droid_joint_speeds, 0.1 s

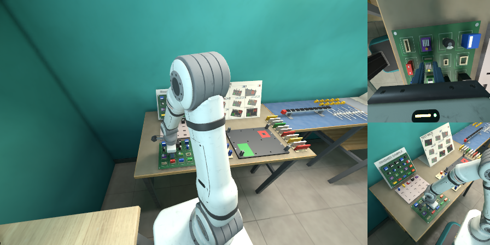R joints -11 19 133 0 28 -69, 427 70 839, 0 0 -100, 98 -18 0, 19. Torso joints 432. Camera 1 126 1470, 72 -21 -66, -29 -96 0

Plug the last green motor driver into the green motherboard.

[0.01, 0.02, 0.04, 0.01, -0.07, -0.01, 1.00, -0.002]
